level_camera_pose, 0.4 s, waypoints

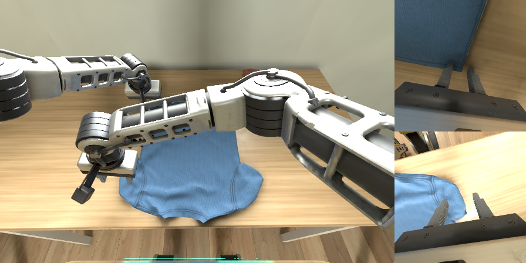R -212 462 179, -21 98 0, -98 -21 0, 55. L -179 507 496, 0 96 29, -100 0 0, 33. Base. Head 0 54. Camera 1324, 0 81 58, 100 0 0
R447616295479598500402479500055 L455627374500596529400500500033 B500500500 E500500

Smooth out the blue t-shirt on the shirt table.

L455628374500596529400500500033
